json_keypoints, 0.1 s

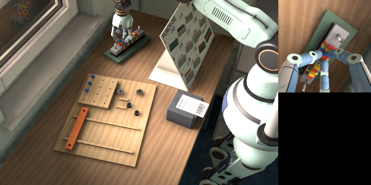R 641 -174 80, -1 0 -100, 96 -27 -1, 16, tips 0 -15 146, 15 8 146, -14 8 146. Base. Camera 85 963 1149, 25 -61 -75, -92 -40 1
{"arm": {"points": [641.6, -174.2, 200.0, 623.5, -169.0, 80.1, 658.1, -178.8, 79.9], "thumb": [0.0, -14.9, 145.9], "index": [14.9, 8.4, 146.2], "middle": [-14.0, 7.6, 146.3]}, "base": [0.0, 0.0, 0.000]}

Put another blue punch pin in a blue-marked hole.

{"arm": {"points": [641.7, -174.2, 200.0, 621.2, -168.3, 80.2, 660.4, -179.4, 79.9], "thumb": [0.0, -17.3, 145.9], "index": [16.1, 8.9, 146.4], "middle": [-16.5, 9.7, 146.4]}}
